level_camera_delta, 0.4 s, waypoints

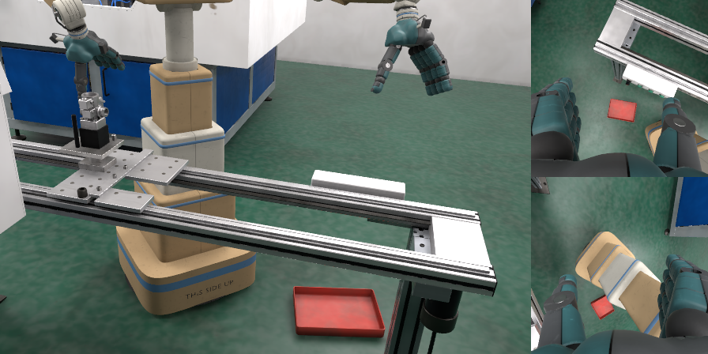R -552 468 1637, 8 90 42, 27 -42 86, 156, tips 0 -96 181, 43 93 184, 14 93 184, -14 93 184, -43 93 184. L 422 361 1352, 7 90 -42, -98 -1 -19, 156, tips 0 97 180, 43 -93 183, 14 -93 183, -14 -93 183, -43 -93 183. Camera 1367, 2 44 90, 100 -5 0

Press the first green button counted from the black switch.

R462494551502489502500t500500500i500500500m500500500r500500500l500500500 L508502490495502497500
